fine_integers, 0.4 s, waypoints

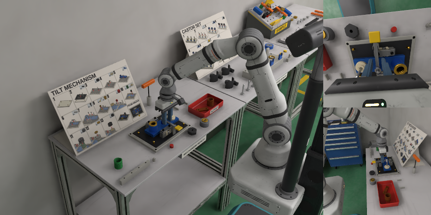R 502 184 73, 0 0 -100, 8 100 0, 25. Camera -320 1263 1081, 51 -64 -57, -78 -62 0
50216,18406,7305,1265,31383,68,2499

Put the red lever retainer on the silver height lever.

48645,19771,11361,383,31390,85,2999
